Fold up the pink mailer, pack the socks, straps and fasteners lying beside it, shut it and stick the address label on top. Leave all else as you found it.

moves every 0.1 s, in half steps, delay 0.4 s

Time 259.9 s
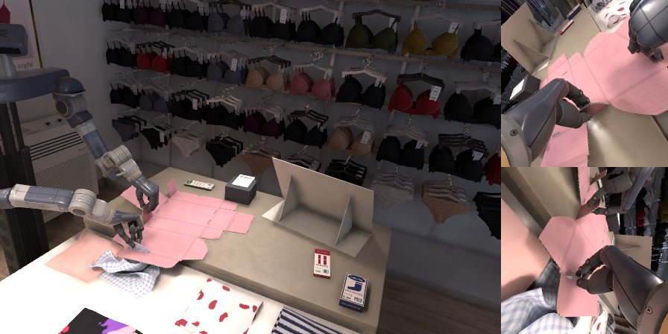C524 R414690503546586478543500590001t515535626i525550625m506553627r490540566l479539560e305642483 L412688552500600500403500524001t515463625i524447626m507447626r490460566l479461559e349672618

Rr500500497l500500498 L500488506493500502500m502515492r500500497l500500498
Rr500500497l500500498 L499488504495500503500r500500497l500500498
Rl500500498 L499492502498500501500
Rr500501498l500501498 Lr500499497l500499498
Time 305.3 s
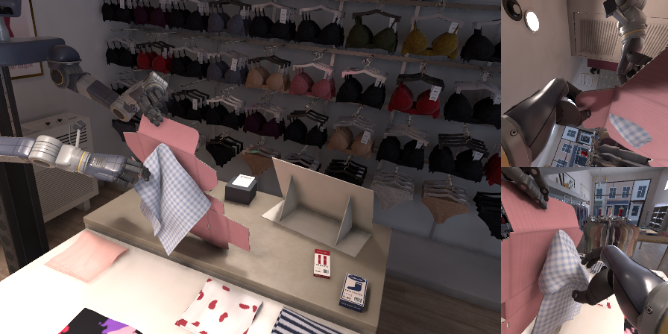C524 R427616479553570548584464461058t515511624i524584626m506584625r490540566l479539559e301602476 L440578500558552437539551577000t515459624i523449625m505445625r490457556l478458551e379599604

Rt500504500i500496500m500496500
Rt500505500i500495500m500495500
Ri500495500m500495500 Lt504474488i495520489
Rt500504500i500495500m500495500
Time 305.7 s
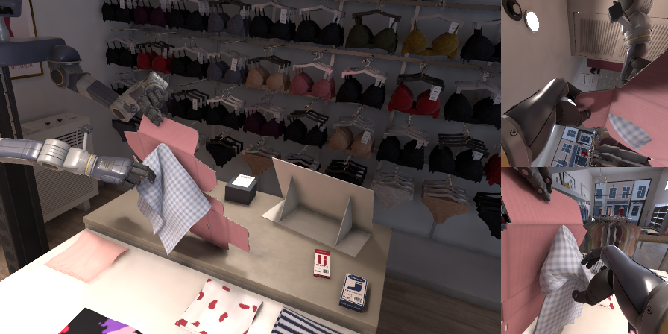C524 R429618481553570548584463461057t515511624i524583626m506583625r490540566l478539560e304603478 L440578500558552437539551577000t514460624i523449625m505445625r490457556l478458551e379599604

Rt500504500i500495500m500495500
Rt500504500i500495500m500495500
Rt500504500i500494500m500495500
Rt500504500i500494500m500495500
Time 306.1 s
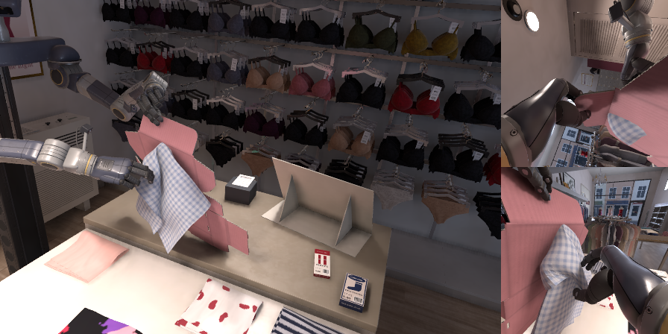C524 R429618481553570548584463461048t515515625i524578626m506578625r490540566l478539560e304603478 L440578499558552437539551577000t514460624i523449625m505445625r490457556l478458551e379599604

Rt500504500i500494500m500495500
Rt500505500i500494500m500495500
Rt500505500i500494500m500495500
Rt500505500i500494500m500495500
